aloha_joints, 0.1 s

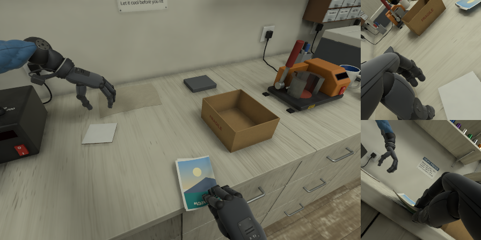R joints 5 22 -46 125 -6 -16 18, 396 52 11, 55 60 -58, 39 43 82, 0, tips 17 39 125, 24 54 126, 6 52 126, -13 49 121. L joints -55 109 51 74 138 -59 -69, 544 491 90, 6 -1 -100, -59 81 -4, 50, tips 17 -14 123, 27 -80 125, 6 -80 125, -16 -80 121. Torso joints 303. Camera 155 34 456, 72 29 -63, 37 -93 0
[-0.965, 1.897, 0.894, 1.286, 2.404, -1.033, -1.208, 0.52, 0.017, -0.014, 0.123, 0.027, -0.080, 0.125, 0.006, -0.080, 0.125, -0.016, -0.080, 0.121, 0.085, 0.377, -0.804, 2.190, -0.098, -0.282, 0.315, 0.00, 0.017, 0.039, 0.125, 0.024, 0.054, 0.126, 0.006, 0.052, 0.126, -0.013, 0.049, 0.121, 0.303]

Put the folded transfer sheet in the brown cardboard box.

[-1.046, 1.955, 0.913, 1.158, 2.478, -1.048, -1.304, 0.52, 0.017, -0.013, 0.123, 0.026, -0.080, 0.125, 0.006, -0.080, 0.124, -0.016, -0.080, 0.121, 0.099, 0.380, -0.806, 2.221, -0.089, -0.321, 0.317, 0.00, 0.017, 0.048, 0.122, 0.024, 0.047, 0.124, 0.006, 0.049, 0.124, -0.012, 0.048, 0.121, 0.303]
